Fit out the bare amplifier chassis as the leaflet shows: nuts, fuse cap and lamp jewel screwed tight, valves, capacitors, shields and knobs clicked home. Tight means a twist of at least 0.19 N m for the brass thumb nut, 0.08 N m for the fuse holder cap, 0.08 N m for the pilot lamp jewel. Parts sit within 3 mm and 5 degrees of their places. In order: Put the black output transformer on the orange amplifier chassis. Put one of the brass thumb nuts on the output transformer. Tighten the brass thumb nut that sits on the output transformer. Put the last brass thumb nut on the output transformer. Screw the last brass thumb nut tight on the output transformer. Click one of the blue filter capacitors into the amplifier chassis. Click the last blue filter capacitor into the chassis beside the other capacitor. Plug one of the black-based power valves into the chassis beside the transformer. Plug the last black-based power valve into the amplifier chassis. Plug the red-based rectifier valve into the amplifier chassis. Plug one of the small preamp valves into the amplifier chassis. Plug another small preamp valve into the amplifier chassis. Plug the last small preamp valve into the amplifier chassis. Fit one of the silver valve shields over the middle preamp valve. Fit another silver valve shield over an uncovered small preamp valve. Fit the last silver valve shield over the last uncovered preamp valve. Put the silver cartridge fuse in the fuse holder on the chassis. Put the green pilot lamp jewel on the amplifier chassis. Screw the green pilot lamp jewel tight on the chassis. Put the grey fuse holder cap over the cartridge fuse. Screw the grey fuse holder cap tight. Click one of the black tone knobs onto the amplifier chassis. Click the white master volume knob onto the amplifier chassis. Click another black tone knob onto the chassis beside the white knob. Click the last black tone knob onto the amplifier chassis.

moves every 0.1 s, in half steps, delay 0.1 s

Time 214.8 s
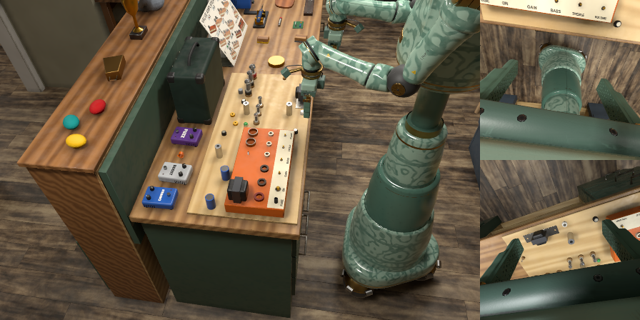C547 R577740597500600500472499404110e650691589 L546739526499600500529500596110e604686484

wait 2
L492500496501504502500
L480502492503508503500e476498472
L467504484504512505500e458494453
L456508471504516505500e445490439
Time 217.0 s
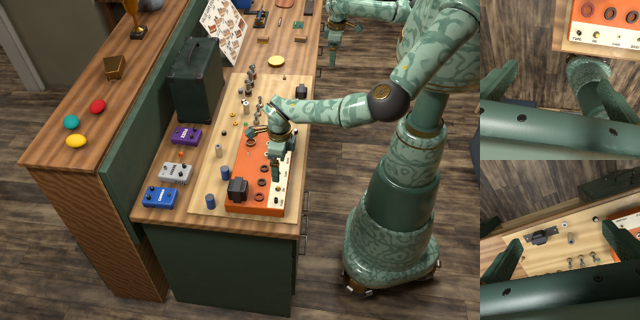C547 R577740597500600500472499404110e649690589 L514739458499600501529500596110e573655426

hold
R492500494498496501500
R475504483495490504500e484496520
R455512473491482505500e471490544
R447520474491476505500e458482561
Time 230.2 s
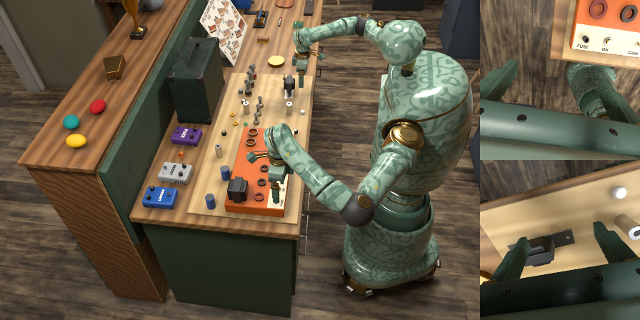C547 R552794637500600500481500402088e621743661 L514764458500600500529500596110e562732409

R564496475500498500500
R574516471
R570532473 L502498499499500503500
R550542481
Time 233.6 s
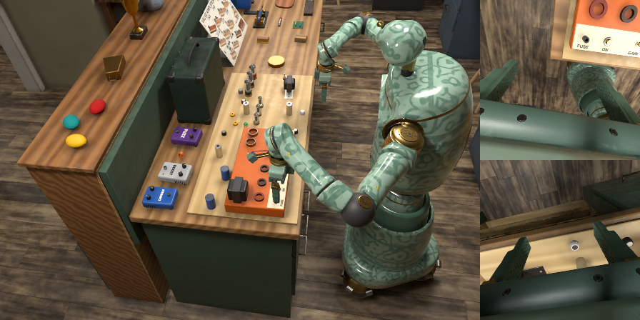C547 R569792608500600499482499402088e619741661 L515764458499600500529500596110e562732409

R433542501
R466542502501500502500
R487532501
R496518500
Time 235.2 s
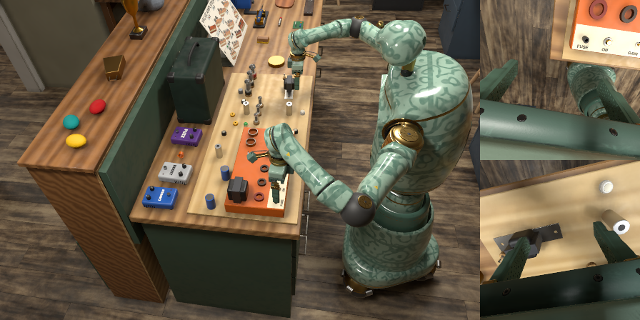C547 R545793635500600499485499401088e614744659 L515764458499600500529500596110e562732409

R466524605
R479542572503498501500
R490544537
R497532514
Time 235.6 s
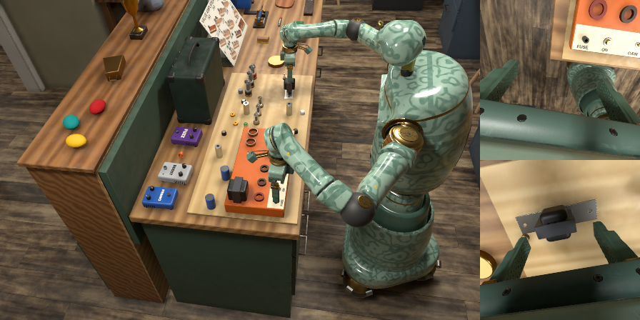C547 R540799654501600499488499401088e612746658 L514764458499600500529500596110e562732409

R497518502
hold
hold
hold
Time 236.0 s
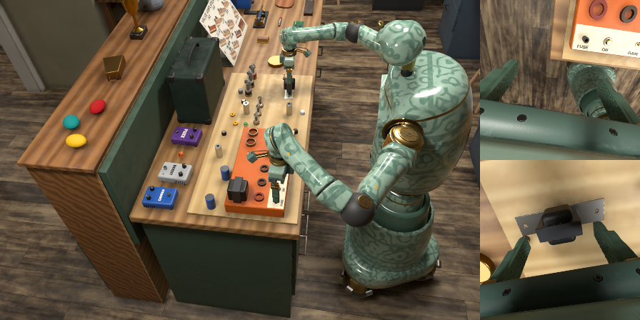C547 R539802655500600500488500401088e612749657 L514764458499600500529500596110e562732409

hold
hold
R502524499
R503550501498500501500
R503556501
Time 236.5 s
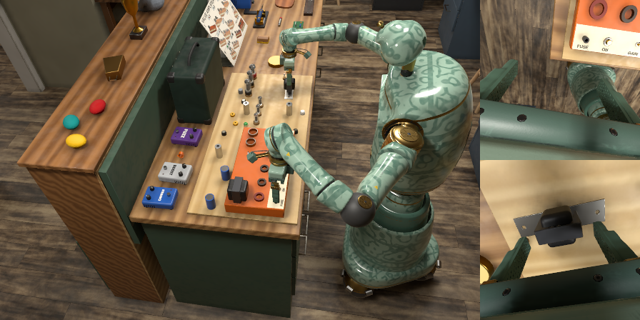C547 R539806655500600500488500401088e612749657 L515764458499600500529500596110e562732409

R501544502
R500526500
R500510500
R500502500
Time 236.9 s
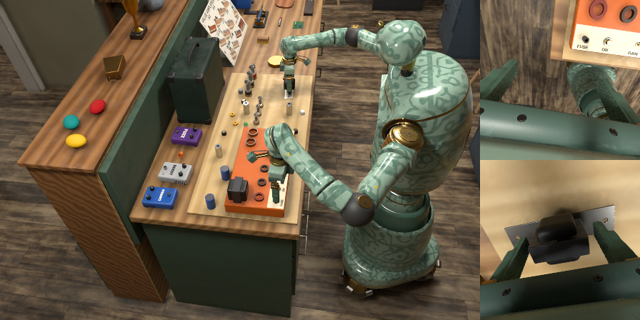C547 R539814655500600499488499401088e612754657 L514764458499600500529500596110e562732409

hold
hold
R502498499500500500466
hold
hold
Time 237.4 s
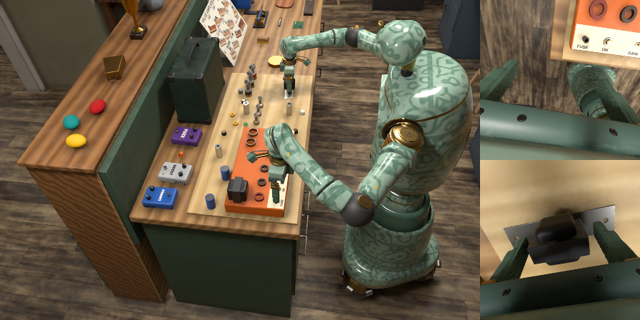C547 R539814655500600499488499401083e612754656 L514764458499600500529500596110e562732409

hold
hold
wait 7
R502468499
R501438497500498500500
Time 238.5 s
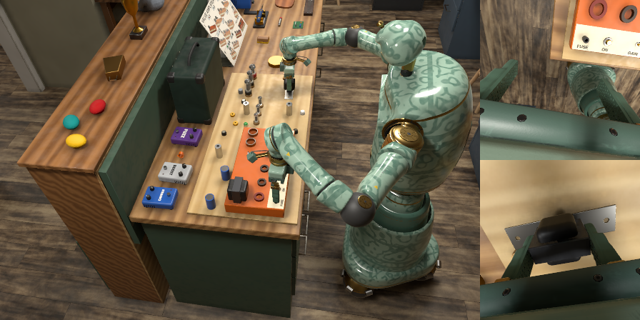C547 R539814655500600499488499401066e612754657 L514764458499600500529500596110e562732409

R499416491500490500500
R501410478500476500500
R499426456501450502500
R500446434501424502500
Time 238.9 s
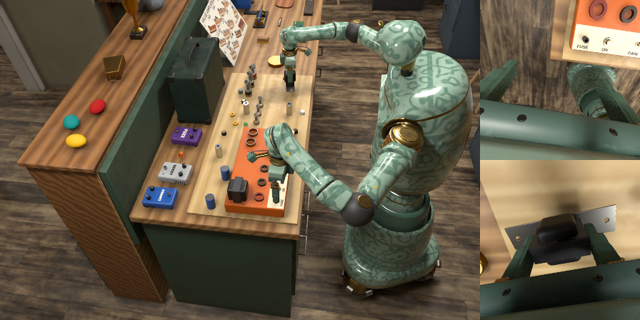C547 R539798652500600499501499400066e612748657 L514764458499600500529500596110e562732409

R501466422500412500500
R502470419500408500500
R503476421500408500500
R503478421500406500500
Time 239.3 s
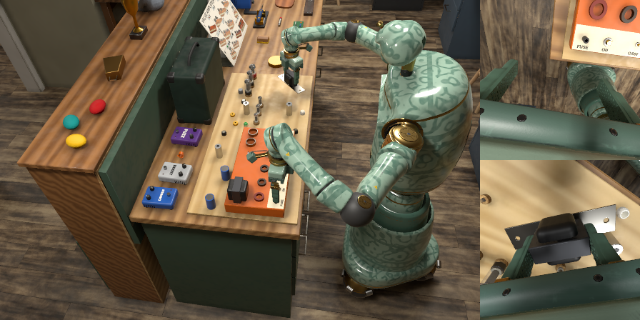C547 R540793636500600500560500420066e610747656 L514764458500600500529500596110e562732409

R502478426498412501500
R501480433498420501500
R502484447500436500500
R503488463500458500500
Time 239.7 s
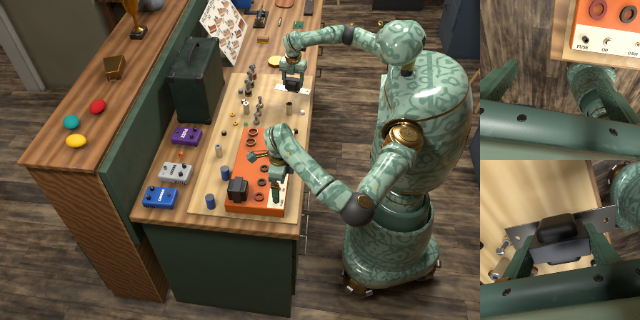C547 R541790621500600499595499470066e605749654 L514764458499600500529500596110e562732409

R502490480500480500500
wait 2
R503494501500500500500
hold
B502502504
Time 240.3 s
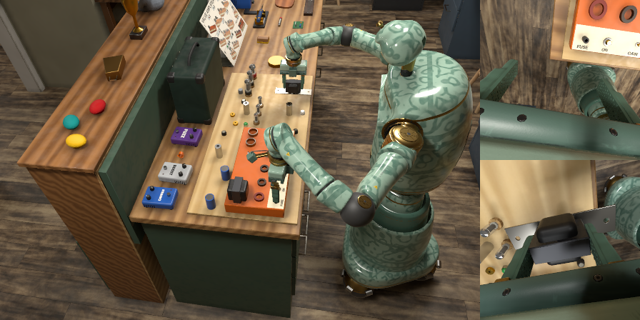C547 R541789618501600500599499483066e603749652 L514764458499600500529500596110e562732409

B506506512
B510511520
B514516528
B517519534
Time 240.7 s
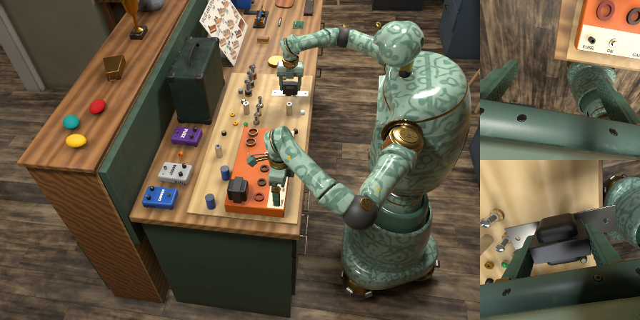C547 R535789613501600500599499486066e596749649 L514764452499600500526500597110e562732404

R501492497 B519522540
B521524544
B522526546
L501500497 B522527547
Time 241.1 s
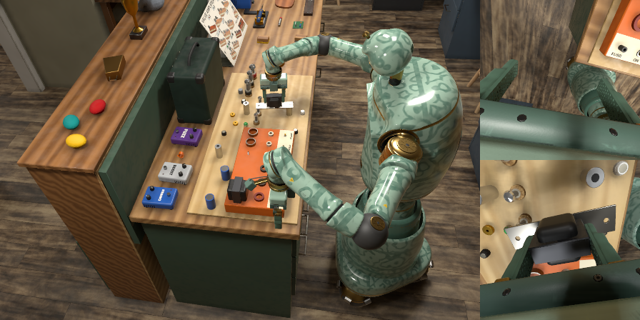C547 R515789593501600500600499497066e572749636 L512764431499600500514500599110e566732389

B522526547
B522525545
B520523541
B517519535
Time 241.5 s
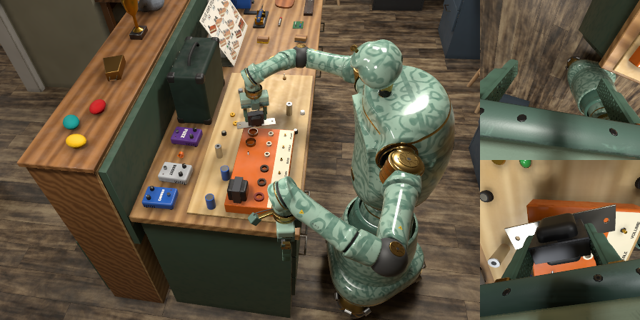C547 R495789566501600500599499511066e545749616 L514764405499600500501500600110e573732371

B514516529
B511512521
B507507513
hold
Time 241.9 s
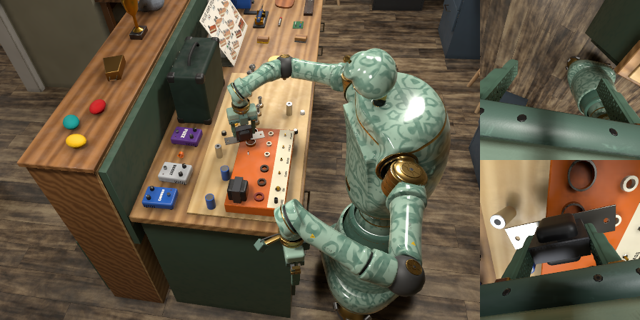C547 R484789547501600500598499520066e529749602 L517765388499600500492500600110e579732360

hold
hold
hold
hold
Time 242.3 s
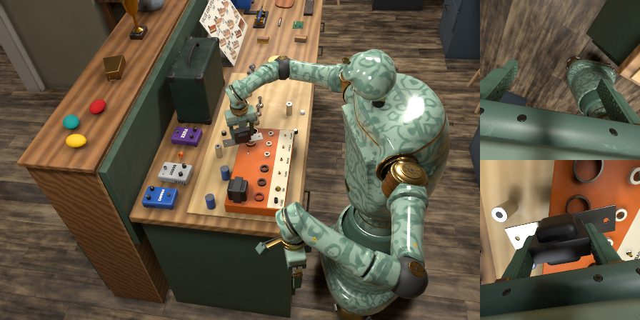C547 R483789545501600500598499521066e528749600 L518764387499600500491500600110e580732359

hold
hold
R503488481500478500500
R503482461500452500500
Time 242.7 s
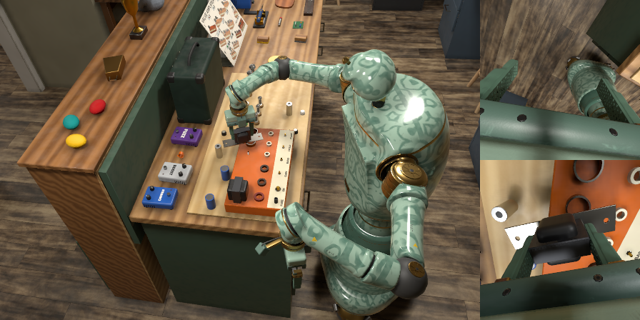C547 R483789545501600500598499521066e528749600 L518764387499600500491500600110e580732359

R504476442500428500500
R505474436498416502500
R506476430498410502500
R508484430500410500500
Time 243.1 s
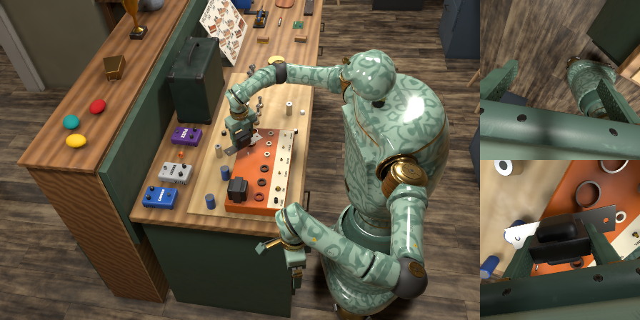C547 R484786535501600500578499563066e523750593 L517764387500600500491500600110e580732359

R507506434500416500500
R504528444498428500500
R504540465498454500500
R503538483500478500500
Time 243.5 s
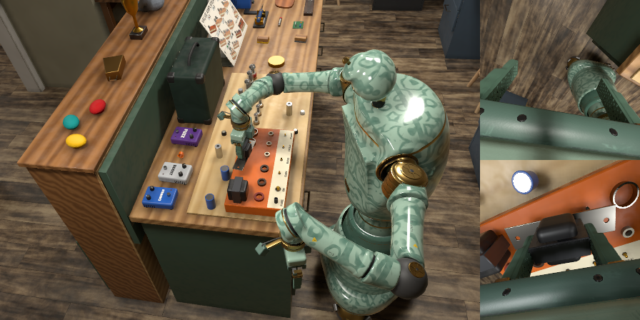C547 R485788522501600500528500596066e519755582 L518764387499600500491500600110e580732359

R503524495500492502500
R502508500
R502498500
hold
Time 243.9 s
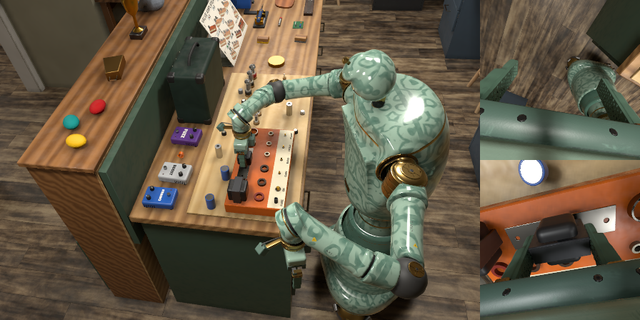C547 R485795520500600500517500598066e519761579 L517764387499600500491500600110e580732359

hold
hold
R500496500
R500500500
R502502500
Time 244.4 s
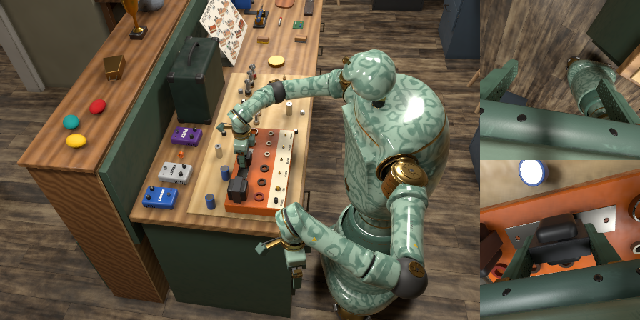C547 R485795520500600500518500598066e519762579 L518764387499600500491500600110e580732359

R502500500
R504496499
hold
R502492502
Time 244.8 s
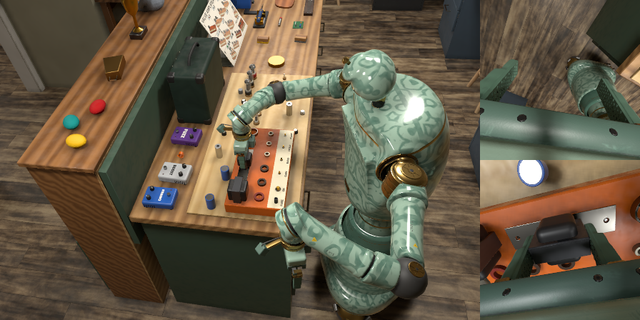C547 R485797520500600500518500598066e520763579 L517764387500600500491500600110e580732359

R500494502
R498494500
R499494496
R502494498
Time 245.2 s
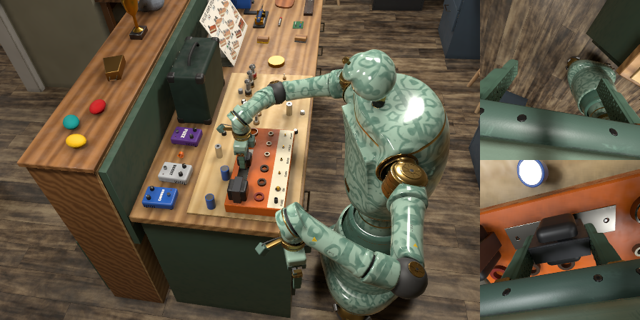C547 R484797520500600500518500598066e520763579 L518764387499600500491500600110e580732359

R504494499
R504498501
R502500500
hold
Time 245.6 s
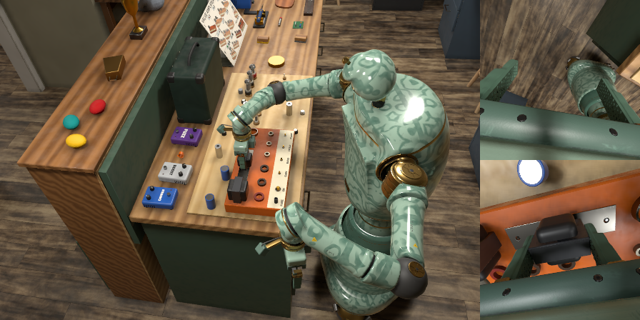C547 R485797520500600500518500598066e520763579 L518764387499600500491500600110e580732359

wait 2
R502496500
R502500500
R502502500
R502502500
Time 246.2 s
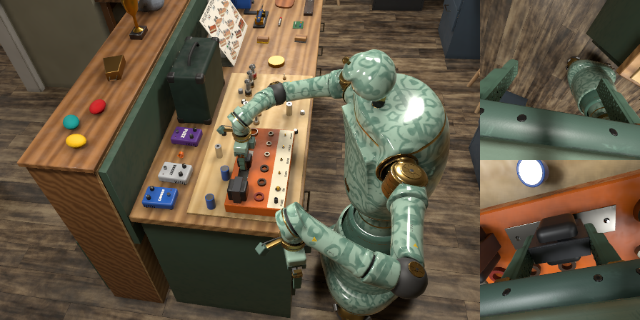C547 R485798519500600500518500598066e520764578 L518764387499600500491500600110e580732359

R502502502
R502508502500500500518
hold
hold
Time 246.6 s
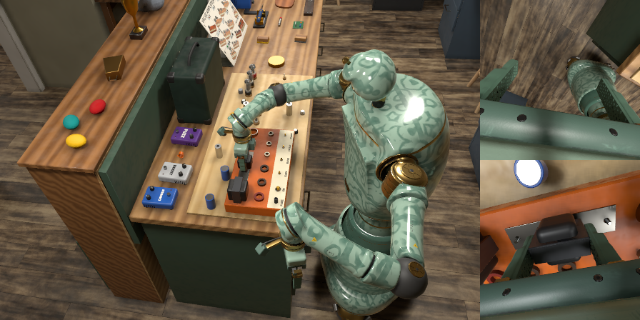C547 R485800520500600500518500598078e521765578 L518764387499600500491500600110e580732359

hold
R502496500
R502470500
R502438500
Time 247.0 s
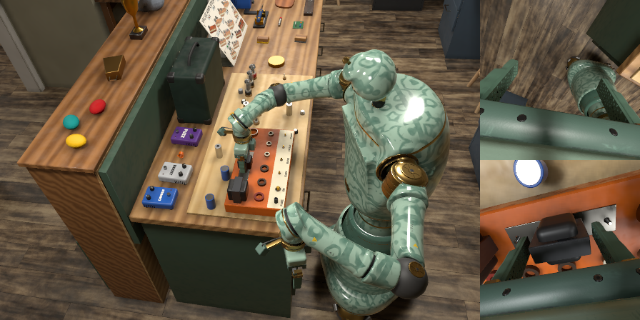C547 R485800519500600500518500598084e521765578 L518764387499600500491500600110e580732359

R502414502
R500406510500502500500e487408517
R495414539500508500500
R490436573500514498460
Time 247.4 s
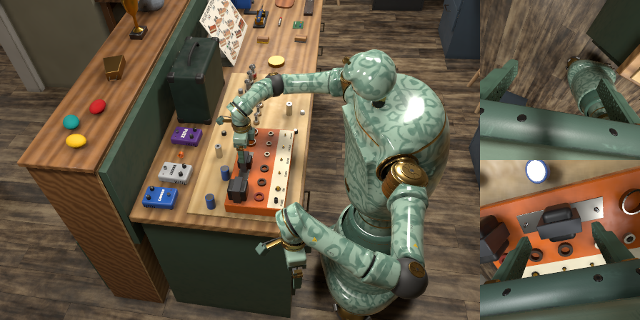C547 R485784520500600500518500598084e517751580 L518764387499600500491500600110e580732359

R487470600500520498500
R485502610500522500500
R485530610500520500500
R486548608500520500500
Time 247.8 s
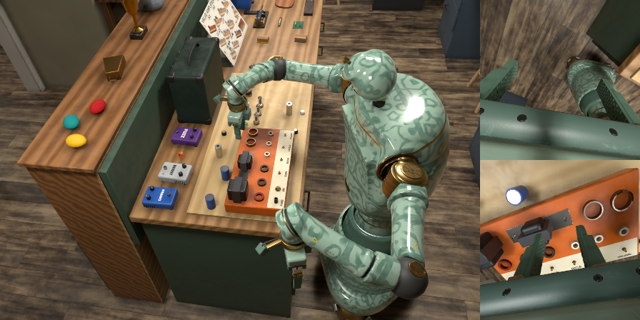C547 R482777539500600500531500595044e523744594 L518764387499600500491500600110e580732359

R486556608502520500500
R488558606502520500500e544542545
R488558604500520500500
R488560604500522500500
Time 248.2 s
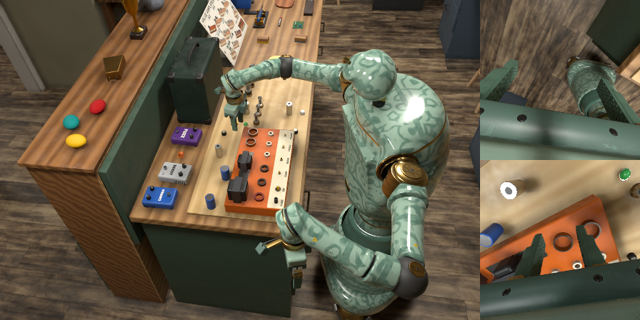C547 R479788561501600500544500590044e532752605 L518764387499600500491500600110e580732359

R488560606502520500500
R488558608502520502500
R489554599502518502500
R489552587500516502500
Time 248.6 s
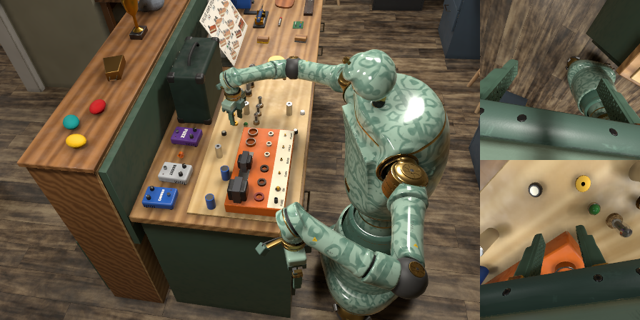C547 R476801584501600500557499582044e541758612 L518764387499600500491500600110e580732359

R490548559500512502500
R493542532
R497526509502502500500
R500514502
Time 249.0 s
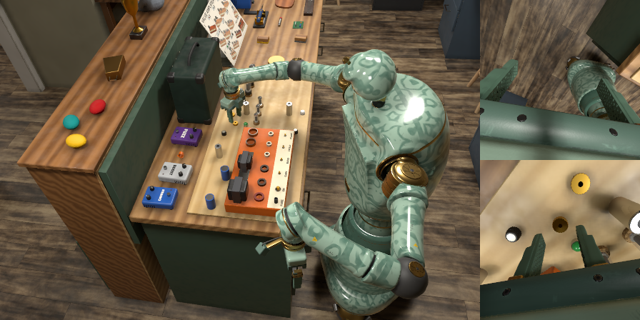C547 R474811597501600500564500577044e544762613 L518764387499600500491500600110e580732359

hold
hold
hold
R500518500500500502500
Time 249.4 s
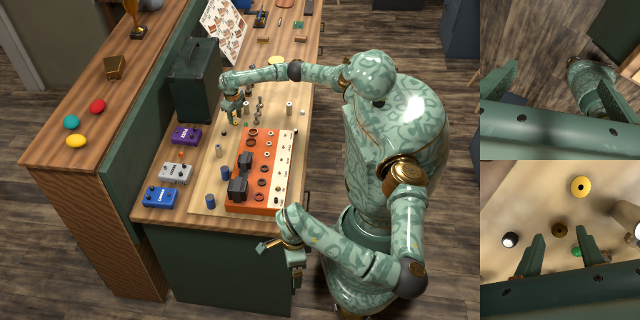C547 R474813597501600500565499576044e544762613 L518764387499600500491500600110e580732359

R498534500
R498528500
R498514500
R500504500
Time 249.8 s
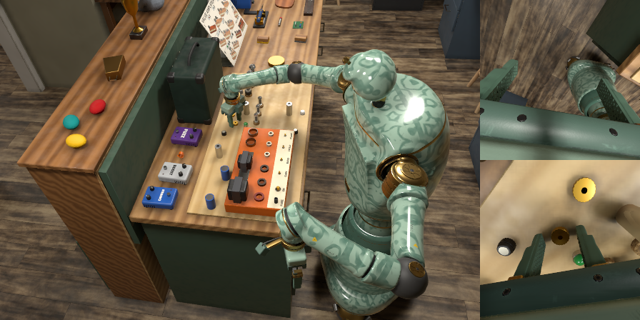C547 R474818597500600501565499576044e544765612 L518764387499600500491500600110e580732359

hold
hold
R502498500498500500468
hold
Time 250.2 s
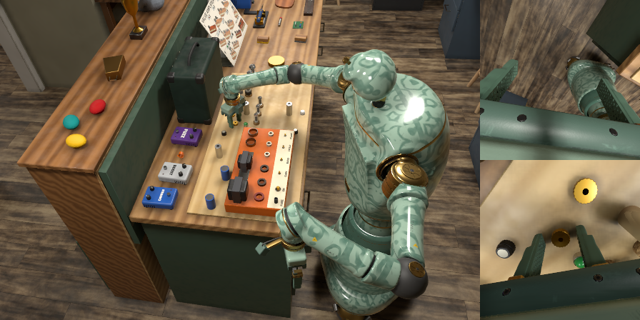C547 R474819597500600501565499576044e544765612 L518764387499600500491500600110e580732359

hold
R500500500
hold
hold
hold
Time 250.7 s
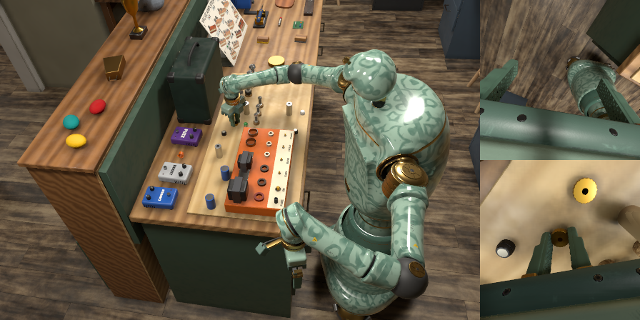C547 R474819597500600500565500576022e544765612 L518764387499600500491500600110e580732359

hold
R504468489500494500500
R508434474500488500500
R510412454500480500500
R515414432500470500500
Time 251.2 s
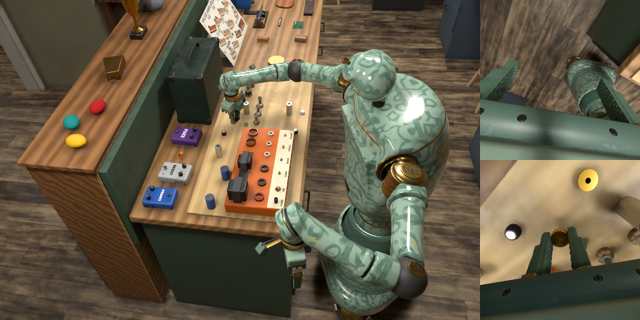C547 R475810594500600500560500580022e544762613 L518764387499600500491500600110e580732359

R521428409500456500500
R525444388500446498500
R530454381500442498500
R532454379500440498500
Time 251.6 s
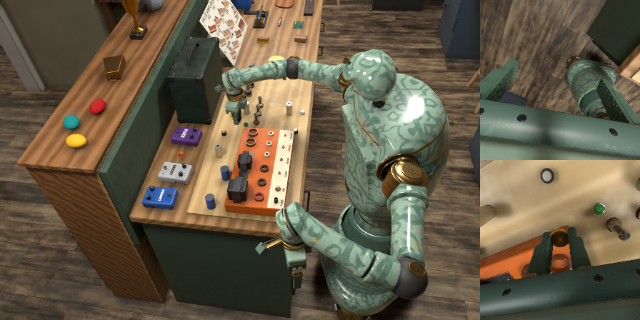C547 R479796574500600500531500595022e540758611 L518764387499600500491500600110e580732359

R530460381500440500500
R528472379500440500500
R526500384500442498500e457516439
R524524396500448498500e467536439
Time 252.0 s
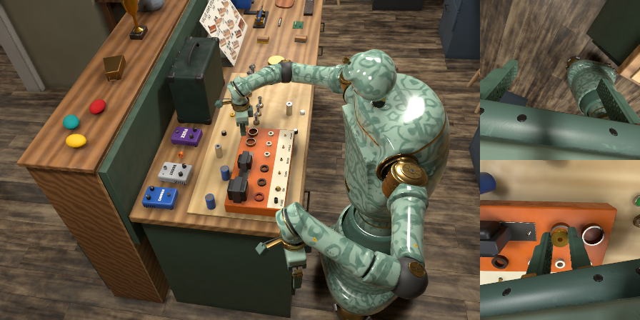C547 R485789549499600501487499599022e531755603 L518764387499600500491500600110e580732359

R518542430498466500500
R510544464498484500500
R504532487500494500500
R502518498
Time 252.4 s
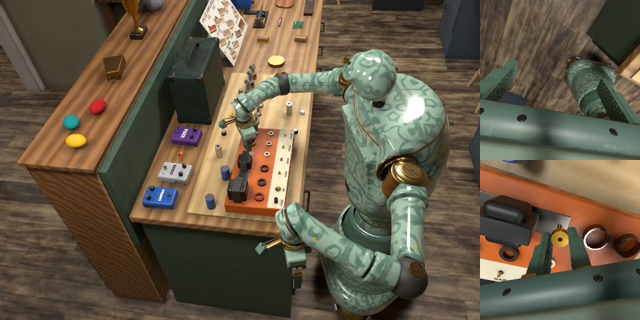C547 R488798536500600500467500594022e527763593 L518764387499600500491500600110e580732359

hold
hold
hold
R500504500
R500508500
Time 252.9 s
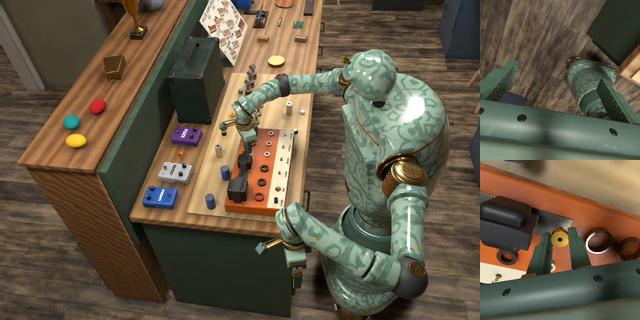C547 R488799536500600501466499594022e527765592 L518764387499600500491500600110e580732359

R500508502
R502504502498494500500
R504502501498464500500
R504502499500430500500e502508498
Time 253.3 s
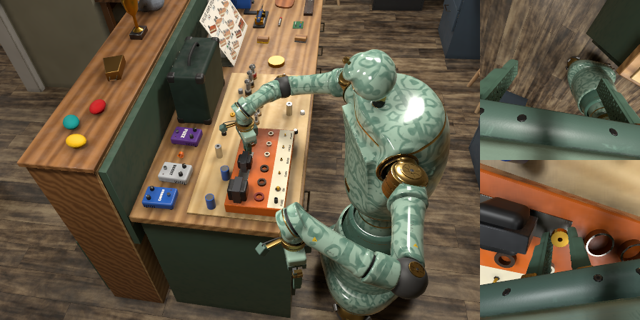C547 R487801537500600500465500594022e528766592 L518764387499600500491500600110e580732359

R500500500500414500500
R498500500500412500500e500502498
R498500498500412500500
R501500496500412502500e499502496
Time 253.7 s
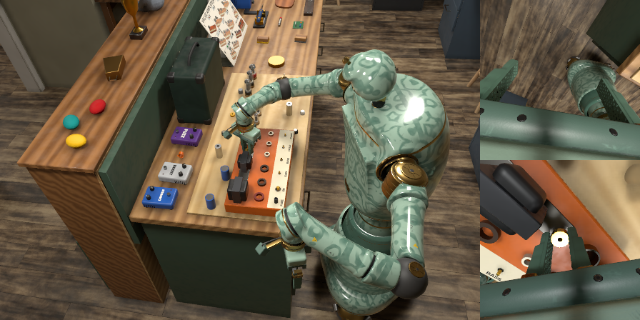C547 R487801537500600500420500559022e528768592 L518764387499600500491500600110e580732359

R502500498500410502500
R502502502500416500500
R502506502500446498500
R502508500500480500500
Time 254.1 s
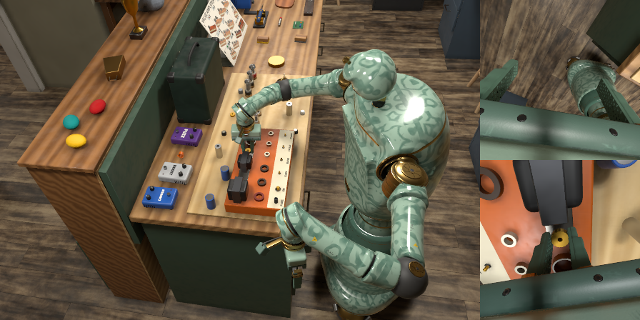C547 R487802536499600500400499500022e528770591 L518764387499600500491500600110e580732359

R500508500
R500508500
hold
hold
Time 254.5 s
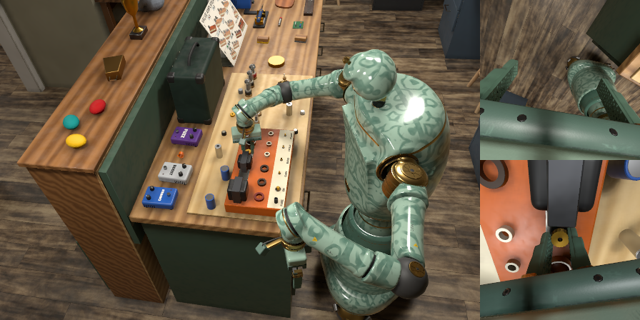C547 R487803536499600500400499491022e529772590 L518764387499600500491500600110e580732359

hold
R500504500500548500500
R500504500500598500500
R500504500500620500500e497476515
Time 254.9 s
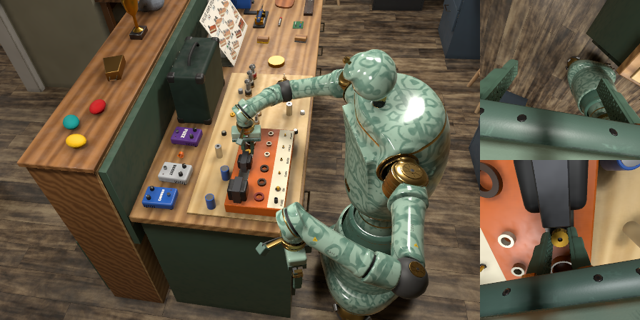C547 R487803537499600500401499513022e529771591 L518764387499600500491500600110e580732359

R500504500500622500500
R500504500500620500500
R500504500500622500500
R500504500500620500500
